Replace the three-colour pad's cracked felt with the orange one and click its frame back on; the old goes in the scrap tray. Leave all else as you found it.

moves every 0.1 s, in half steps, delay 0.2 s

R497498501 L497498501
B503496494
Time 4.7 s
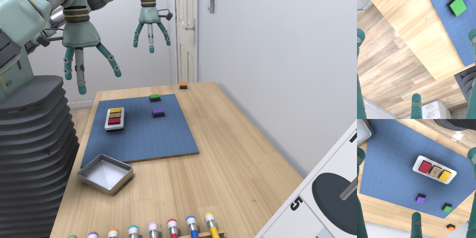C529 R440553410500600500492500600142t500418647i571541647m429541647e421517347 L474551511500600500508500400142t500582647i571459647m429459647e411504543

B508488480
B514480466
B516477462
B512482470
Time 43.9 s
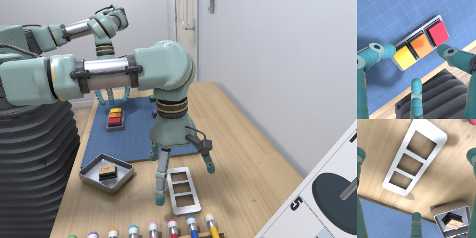C529 R498589352499600500401500484137t500424647i566538647m434538647e427530341 L444582441509594467515466407065t500540647i535480646m465480647e433526531

Rt500506500i491495500m509494500 L483454595
Rt500505500i490494500m510494500 L481458620
Rt500505500i489494500m510494500 L479466635
Rt500506500i490494500m510494500 L478472636
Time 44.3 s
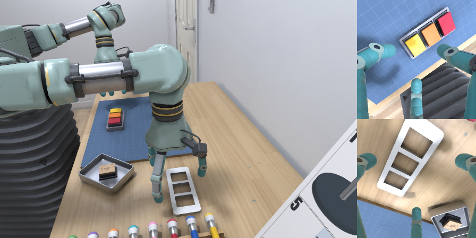C529 R495590352500600500401500484111t500434647i554531647m446531647e426531338 L442576454509594467515466407065t500540647i535480646m465480647e426523543

Rt500508500i490494500m510494500 L478476626
Rt500508500i490494499m510494500 L480482602
Rt500509500i490494495m510494496 L484486576
R498498499t500509500i490494491m510494492 L489492545
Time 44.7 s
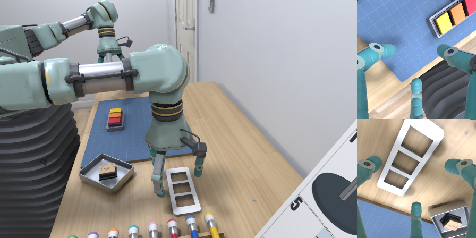C529 R495590352500600500401500484087t500443647i542524647m458524647e426531338 L439572474509594466515465408065t500540647i535480646m465480647e412524560

Rt500509500i488494488m511494487 L495494522
Rt500510497i490494490m510494489
Rt500512492i491495495m509495494
Rt500512488i498499498m503498498
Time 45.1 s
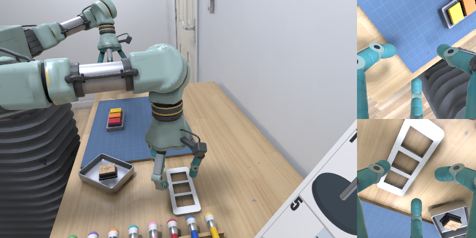C529 R496590352500600500401500484057t500454646i527516635m472516635e426531338 L438571480509594467515465407065t500540647i535480646m465480647e407525564

Rt500511489i496498500m504498500
Rt500510493
Rt500508497
Rt500501502i498499499m502499499
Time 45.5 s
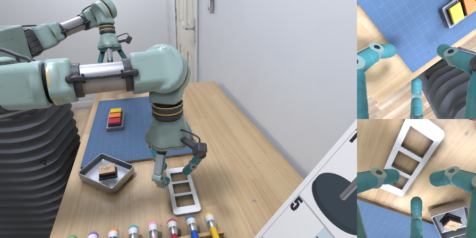C529 R496590352500600500401500484040t500470634i523513633m477513633e426531338 L438571480509594467515466407065t500540647i535480646m465480647e407525564

Rt500497502i495497497m506497497 L497498497
Rt500498499i500500499m501500500
Rt500505497i501500500m501500500
Rt500505498i503501501m497501501
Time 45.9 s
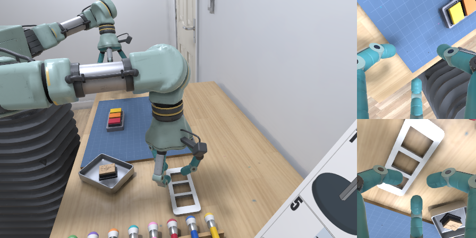C529 R496590352500600500401500484034t500470634i519511631m481511631e426531338 L438571479509594467515466407065t500540647i535480646m465480647e407525564

hold
hold
R494516499
R489534500501502498500
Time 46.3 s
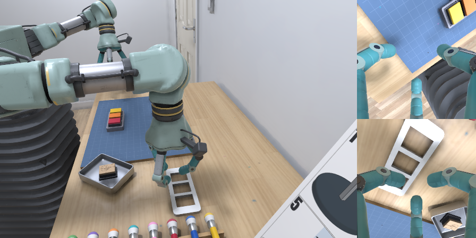C529 R496590352500600500401500484034t500475632i522512632m478512632e426531338 L438571479509594467515466407065t500540647i535480646m465480647e407525564

R487550499
R487556499
R490550498
R494540499
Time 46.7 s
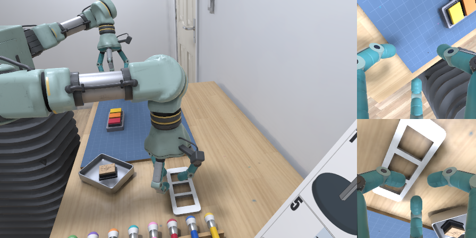C529 R494597352500600500401500484034t500475632i522512632m478512632e425535336 L438571479509594467515466407065t500540647i535480646m465480647e407525564

R496524500
hold
hold
hold
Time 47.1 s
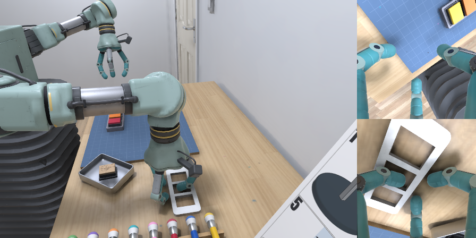C529 R494602352500600500401500484034t500475632i522512632m478512632e425538335 L438571479509594467515466407065t500540647i535480646m465480647e407525564

hold
Rt500505500i496498500m504498500
hold
Rm504498500
Rt500503500i496498500m504498500
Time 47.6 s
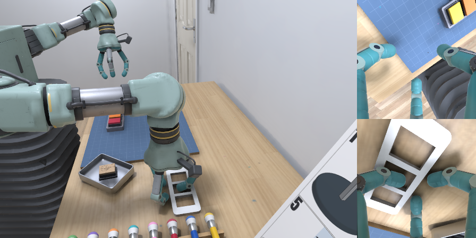C529 R494603352501600500401501484030t500478632i520511632m480512633e425538335 L438571479509594467515466407065t500540647i535480646m465480647e407525564

Rt500503500i496498500m504498500
Rm504498500
R497494501t500503500i496498500m504498500
R497486501t500504500i496498500m504498500
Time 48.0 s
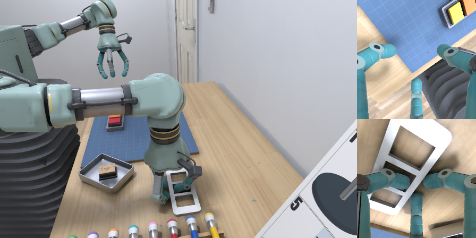C529 R494603352500600500401500484021t500482632i516509632m484509632e425538335 L438571479509594467515466407065t500540647i535480646m465480647e407525564

R497478501m504498500
R497472501t500501500i496498500m504497500
R498472499t500499500i496497500m504497500
R498472499i496497500m500499500
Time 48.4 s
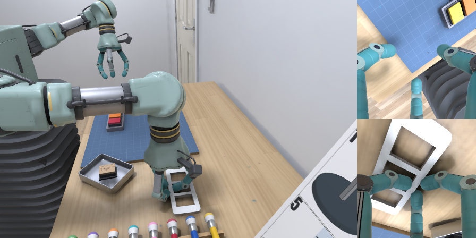C529 R494601352500600500401500484013t500485633i512507632m488507633e425537335 L438571479509594467515466407065t500540647i535480646m465480647e407525564

R498472499i496497500
R497472501i495497500
R496472500i495497500
R496472500t500502499i499499499m503499499
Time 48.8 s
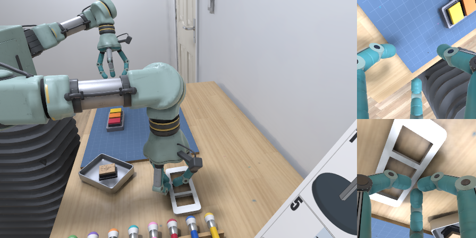C529 R494597352500600500401500484009t500484633i508504633m489506633e425534335 L438571479509594467515466407065t500540647i535480646m465480647e407525564

R496476500t500505498i497498497m506497497
Rt500505500i499499500m505498500
Rt500504501m504498501
Rt500504501m504498501
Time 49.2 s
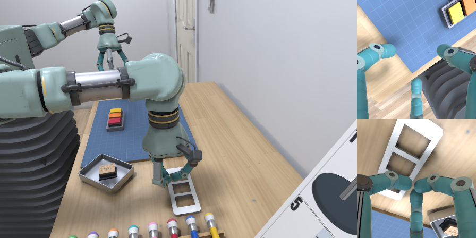C529 R494593352500600500401500484003t500487632i505502632m492505632e424532335 L438571479509594467515466407065t500540647i535480646m465480647e407525564

Rt500505500
Rt500505500i498500499
Rt500506499
Rt500503498i495498497m506497496
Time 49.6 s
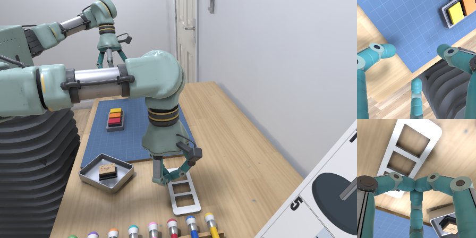C529 R494593352500600500401500484000t500491633i506502634m493504635e425532336 L438571479509594467515466407065t500540647i535480646m465480647e407525564

Rt500504496i493496494m508495494
R498498499t500504496
Ri493496495
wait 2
R498508499t500502498i495497496m505497496
R498518499498498499500t500494499i504502498m497502497
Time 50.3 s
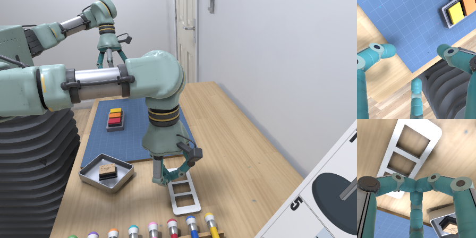C529 R494593352500600500401500484000t500492633i506503634m494503634e425532336 L438571479509594467515466407065t500540647i535480646m465480647e407525564

R496528498t500486500i513508499m488507499
R496530500t500485501i516510500m485509499
R496532500500498500500t500488502
R498530499t500495500
